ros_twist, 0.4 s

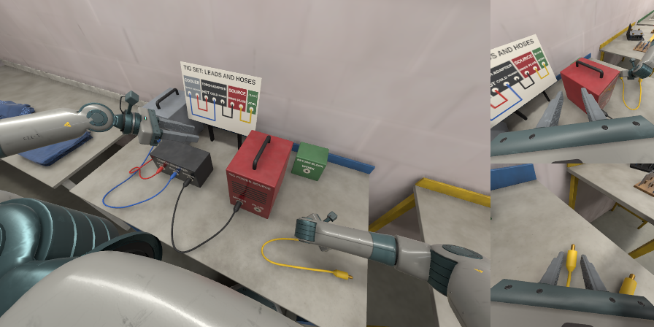R 526 -189 854, 46 -51 -73, -74 -67 1, 42. L 488 406 1227, 65 -54 -53, -64 -77 0, 46. Base. Head 25 50. Camera 124 35 1649, 58 27 -77, 42 -91 0

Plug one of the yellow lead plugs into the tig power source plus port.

right_twist: {linear: {x: 0.002, y: -0.001, z: -0.020}, angular: {x: 0.00, y: 0.00, z: 0.00}}
right_gripper: {position: 0.043}
left_twist: {linear: {x: 0.000, y: 0.000, z: 0.000}, angular: {x: 0.00, y: 0.00, z: 0.00}}
left_gripper: {position: 0.046}
cmd_vel: {linear: {x: 0.000, y: 0.000}, angular: {z: 0.000}}
head: {pan: 0.00, tilt: 0.00}
